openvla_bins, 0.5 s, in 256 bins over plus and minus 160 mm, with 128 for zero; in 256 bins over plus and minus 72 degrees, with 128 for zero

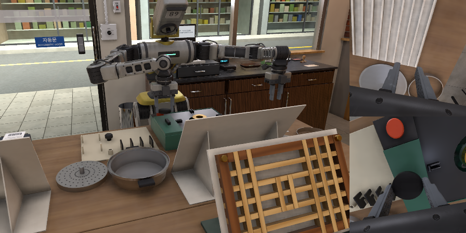R -45 -32 1264, 0 93 36, 97 -9 22, 57. L 480 -92 1358, 1 93 36, 95 -11 28, 30. Base. Camera 564, -1 -93 -36

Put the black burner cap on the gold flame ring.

205 119 151 127 127 127 120 128 128 128 128 128 128 70 128 128 128
